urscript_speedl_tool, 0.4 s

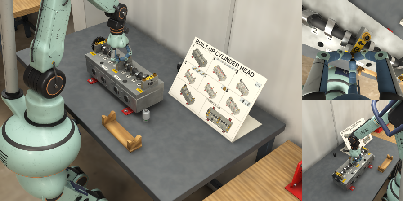R -138 996 1537, 1 100 0, 60 -1 -80, 8, tips 0 -12 132, 10 6 132, -10 6 132. Base. Camera 1988, 1 62 78, 100 -1 0

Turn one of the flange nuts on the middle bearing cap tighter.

speedl(in_tool([0.000, 0.000, 0.000, 0.00, 0.00, 0.01]), a=5)
rq_move(226)
set_thumb([0.000, -0.057, 0.035])
set_index([0.068, 0.040, 0.058])
set_middle([-0.068, 0.042, 0.058])
set_base([0.000, 0.000, 0.000])
